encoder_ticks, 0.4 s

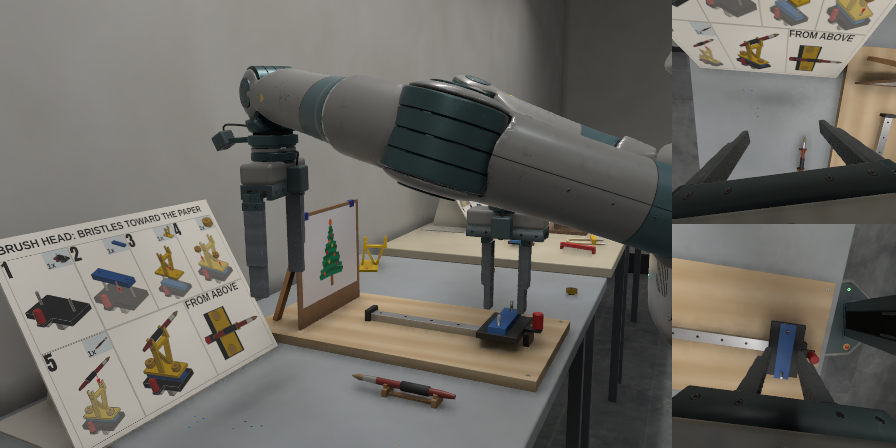R joints 115 15 -99 131 -73 73 35, 366 -3 883, 0 0 -100, -98 22 -1, 46. L joints 112 37 -98 81 107 -98 44, 673 265 987, 0 0 -100, 0 -100 0, 128. Torso joints 542. Base. Camera 335 1059 1214, 30 -94 -18, -95 -30 -3
3362,2214,925,3544,1221,2877,2446,46,3325,2467,936,2964,3260,928,2546,128,542,0,0,2048

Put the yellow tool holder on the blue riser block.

3398,2356,921,3514,1280,2937,2380,46,3325,2466,936,2964,3260,928,2547,128,542,0,0,2048
